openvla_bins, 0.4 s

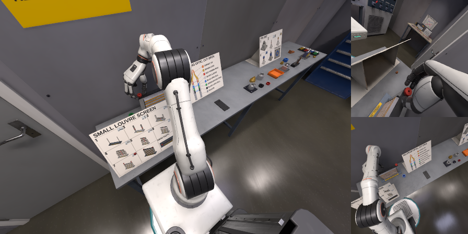R -228 -145 805, 0 61 79, -75 52 -41, 34, tips 21 39 177, 34 94 178, 9 94 178, -14 57 94, -30 55 84. Base. Head -34 52. Camera 778, 0 -62 -79

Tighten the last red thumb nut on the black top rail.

128 128 128 128 128 128 44 128 133 128 128 124 128 128 124 128 128 128 128 128 128 128 128 128 128 128 128
